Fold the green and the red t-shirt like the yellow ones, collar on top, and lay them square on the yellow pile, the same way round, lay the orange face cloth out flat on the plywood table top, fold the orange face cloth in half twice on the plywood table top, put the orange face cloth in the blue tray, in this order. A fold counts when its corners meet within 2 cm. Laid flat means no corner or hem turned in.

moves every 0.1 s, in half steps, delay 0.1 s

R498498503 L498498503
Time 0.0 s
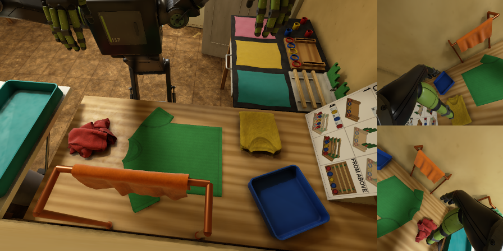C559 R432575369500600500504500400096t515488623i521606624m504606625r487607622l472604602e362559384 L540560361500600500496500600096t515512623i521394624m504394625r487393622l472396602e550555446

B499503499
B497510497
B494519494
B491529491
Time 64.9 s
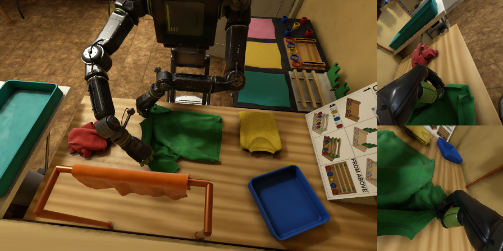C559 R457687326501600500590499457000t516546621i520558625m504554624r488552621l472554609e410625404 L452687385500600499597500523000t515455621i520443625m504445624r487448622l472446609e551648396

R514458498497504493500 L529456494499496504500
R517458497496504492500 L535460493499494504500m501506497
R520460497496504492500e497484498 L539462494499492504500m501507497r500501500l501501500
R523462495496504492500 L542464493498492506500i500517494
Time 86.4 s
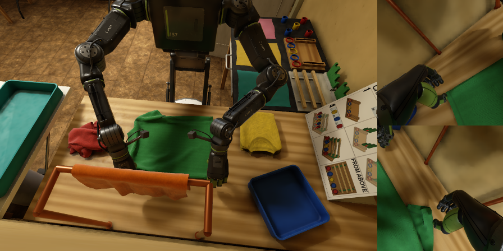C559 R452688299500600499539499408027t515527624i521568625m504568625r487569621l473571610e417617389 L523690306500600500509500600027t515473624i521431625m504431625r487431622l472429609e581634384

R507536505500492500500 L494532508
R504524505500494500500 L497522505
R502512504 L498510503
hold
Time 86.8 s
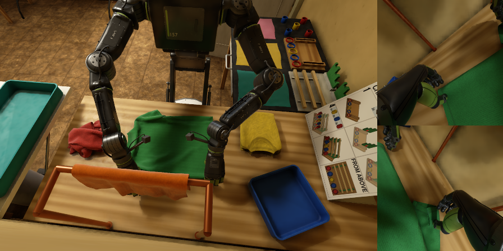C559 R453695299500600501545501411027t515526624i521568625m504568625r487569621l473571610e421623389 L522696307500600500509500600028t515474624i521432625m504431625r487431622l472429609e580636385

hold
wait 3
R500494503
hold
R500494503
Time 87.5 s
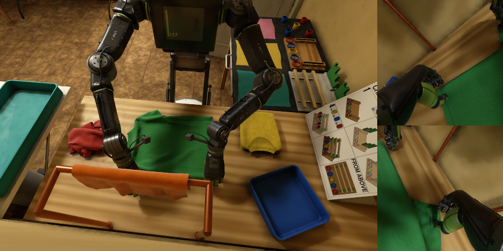C559 R453695299500600500545500411027t515526624i521568625m504568625r487569621l473571610e421623389 L522696308500600500509500600028t515474624i521432625m504431625r487431622l472429609e580636385

hold
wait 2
R499500504 L500500503
R499504504 L500504503
R501504506 L500506503
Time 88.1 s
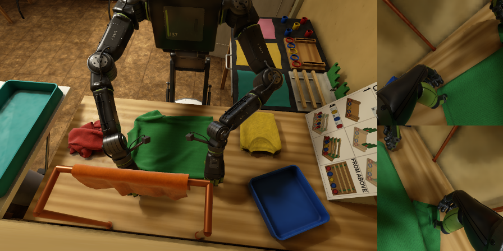C559 R453695299500600500545500411027t515526624i521568625m504568625r487569621l473571610e421623389 L522697308500600500509500600028t515474624i521432625m504431625r487431622l472429609e580637385

R502504504 L499504502
R499504504 L499504502
R499504504 L500504503
R498502503 L500504503
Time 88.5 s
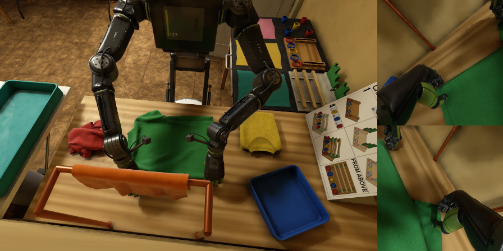C559 R453697299500600500545500411027t515526624i521568625m504568625r487569621l473571610e422624389 L522698307500600500509500600028t515474624i521432625m504431625r487431622l472429609e579637385

R500502503 L500506503
R500504503 Lt500501500
R500506503
hold
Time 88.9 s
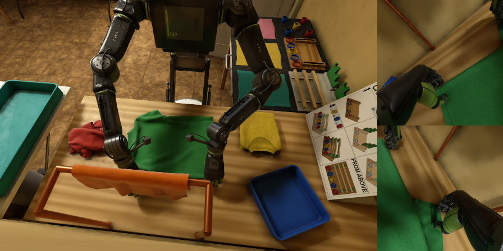C559 R453698299500600500545500410027t515526624i521568625m504568625r487569621l473571610e423625389 L522698308500600500510500600028t515474624i521432625m504431625r487431622l472429609e579637385

hold
Ri500501501
Rt500499500
R499504504
Rt500503500i500499500m500499500r500494500l500494500 Lt501499500i500501500r500505500l500505500
Rt500509498i500497499m500498499 Lt501492499i500504500m500502500
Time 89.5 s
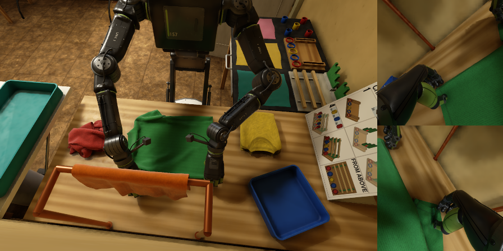C559 R453698299500600500545500410027t515525624i521567625m504568625r487568621l472570610e423625389 L522698308500600500510500600028t515474624i521432625m504431625r487432622l472430609e579637385

R499506504t501513497i500494498m500496499 Lt501497500i500501500m500501500
Rr500497500l500497500 Lt501490498i500504499m500502500r500502500l500502500
Rt500505499i500497500 L502506501t502486496i500507498m500504499r500502500l500502500
R499504504t500500501 Lt501488497i500506498
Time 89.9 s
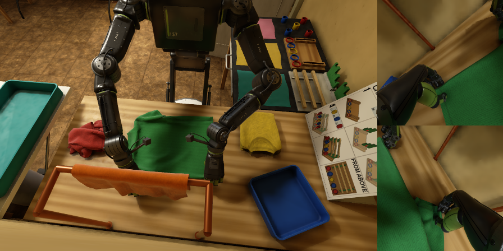C559 R453699299500600500545500410011t516537622i521562624m504564624r487562621l472564610e423626389 L522699308500600500510500600016t515467623i521436624m504434625r487437622l472435609e579637385

Rt499497501i500501501r500499500l500499500 Lt501495499i500503500r500502500l500502500
Rt500497501m500500501r500498500l500498500 Lt500502501r500502500l500502500
R498506506t499496501 L500504503t499505502i500499501m500500501
Lt499505502i500498501r500502500l501502500
Rt500496501i500502501l500499500 Lt499506502
Rr500499500 Lr500502500l500502500
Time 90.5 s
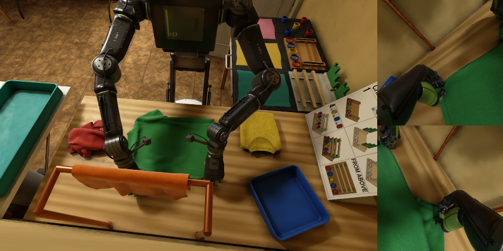C559 R453698299500600500545500410014t515534623i521561624m504564625r487560621l472561610e424626389 L522699307500600499510501600010t516463622i521439625m504436625r487441622l473438609e579638385

Rt500496501r500500501 Lt499506502r500501500l500501500
Rr500502500l500502500 L500508503t499507502i500497501r500498500l500498500
Rt500499501m500499500r500499500l500500499 Lt500504501i500499500r500501500l500501500
Rt500505499i500499500m500498499r500499500 L502506504t500500501i500501500m500501500r500501500l500501500
Rt501510497i500496499m500497499l500499500 Lt501496499i500504499m500502499
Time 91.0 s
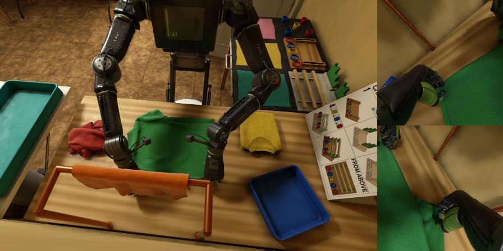C559 R453698299500600500545500410014t515534623i521561624m504563625r487559622l472562609e424626389 L522699307499600499510501600010t515463622i521439625m504436625r487441622l472439609e579638385

Rm500497499r500499500l500499500 Lt501496499
Rt501513496i500493498m500496499 Lt501490497i500507498m500504499l500501500
Rt501511496i500494498m500496499 L500506503t501490497
Rt502516493i500490497m500495498r500499500l500499500 Lt502483493i499510496m500505498r500501500
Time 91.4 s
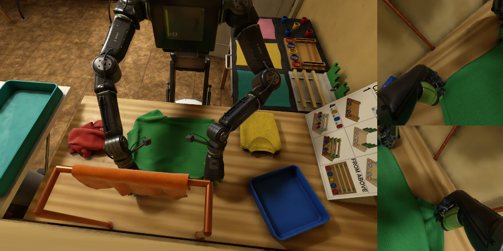C559 R453699299500600500544500410001t516543621i521558623m504559624r487558622l472561609e424626389 L522699307500600500510500600001t516458621i521443624m504440624r487442622l472440609e579638385

Rt502516493i499489497m500495499r500498500l500498500 Lt502483493i499510497m500505499r500502500l500501500
Rt502518492i499488496m500496499 Lt502481492i499512496m500505499
Ri499487496m500496499r500498500l500498500 Lt503481491l500501500
Rt503520490i500486495m501495498r500498500l500498500 Lt503480490i499514495m501506498r500502500l500502500
Rr500498500l500498500 Lt503479490i499515495r500502500l500503500
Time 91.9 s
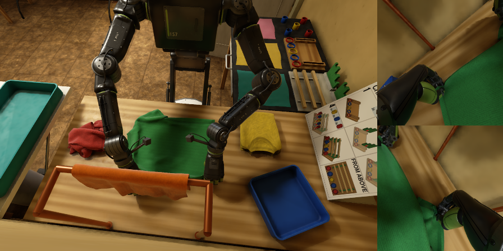C559 R453698299500600500545500410000t516544621i520558624m504556623r487556622l472558609e424626389 L522699308499600499510501600000t516457621i521442624m504442624r487444622l472441609e579638385

R499508504r500498500l501498500
Rm500495498 L503508502m500506498r500502500
Ri499485495 L503508502t503478489i500515494l500501500
Rt502521490l500499500 Lt503477489i500516494
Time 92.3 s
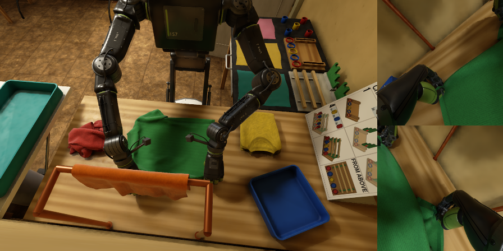C559 R453698299500600500544499410000t517544621i522558624m504556623r487554622l473556609e424626389 L522699307499600499510501600000t515457622i520443625m504443624r487446622l472444609e579638385

Rr500499500 Lr500501500
Rt502521490i498485494m500497499l500499500 Lm500506498l500501500
Rm500496499r500498500l500499500 Lr500501500
Rl500499500 Lt503476488m500506497
Rt502521489i498484494 Li498517493r500501500l501501500
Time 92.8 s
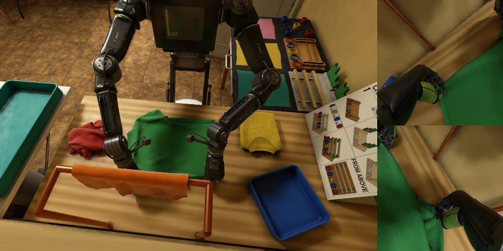C559 R453698299500600500544499410000t516545621i522557625m504552622r487553622l473555609e424626389 L522699307499600499509501600000t516457622i522443625m504445624r487447622l472445609e579638385

R501508506l500499500
R501506506
R498498506497502500500t503522490 L504502501
R495488507496504499500i498483493 L504496501502500497500
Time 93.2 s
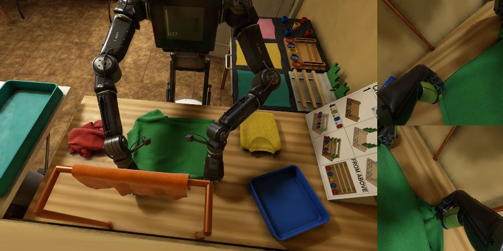C559 R453698299500600499544499410000t516545621i522558625m504550622r487552622l472554609e422625389 L521699308499600499510501600000t515457622i519443625m504446623r487448622l473446609e579638385

R489474502492508497500r500499500l500499500 L504488501
R486462500488510496500t503521489i497481493m500497500r500498500 L502480501
R483456500485512494500 L500476503
R483456500483514493500l500499500 L502478504497500500500
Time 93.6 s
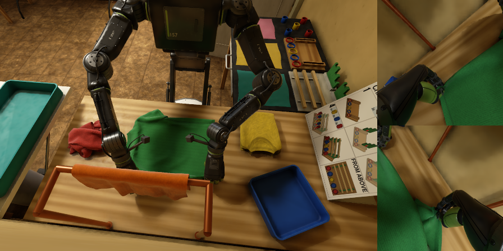C559 R451693298502600492538492408000t515548621i522559626m504550622r487551622l472553609e413619391 L522696307501600500510500600000t515456622i519442625m504446623r487448622l473446609e580636385

R481460499483516493500t504521489i498480492m500497499r500499500l500498500 L503480502493500500500
R480464498482516494500 L502482501490500500500
R478468496482518494500 L502486504489500502500
R479470495480518493500t504522489i500479492m501497498e474502516 L502488504487500501500
